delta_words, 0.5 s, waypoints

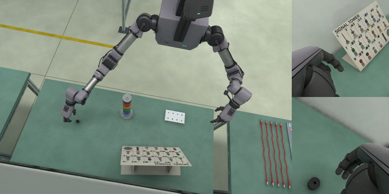R -394 1386 439, 0 100 0, -48 0 -88, 38, tips 15 20 124, 23 73 125, 5 73 125, -11 40 67, -27 38 59. L 557 1137 393, -23 97 12, 38 -3 93, 48, tips 15 -3 124, 24 -90 126, 5 -43 74, -11 -40 66, -27 -38 59. Base. Camera 1452, 9 91 41, 99 -10 0

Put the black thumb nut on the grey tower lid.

R right 32 down 49 near 18 tipaway 0 close 1t500500500i500500500m500499500r500499499l500500500 L right 1 open 1t500500500i500500500m500500500r500500499l500500500
